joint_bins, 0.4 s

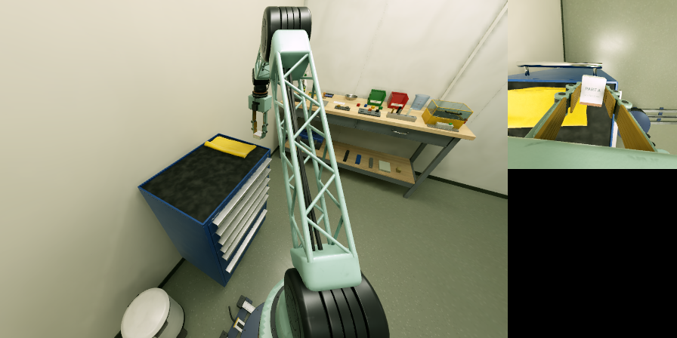R joints 29 49 70 0 61 43, 860 -468 331, 0 0 -100, -95 -31 0, 56. Torso joints 178. Base. Camera 50 161 877, 62 -45 -64, -58 -81 0

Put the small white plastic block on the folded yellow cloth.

128 128 128 128 128 128 67 128 177 149 143
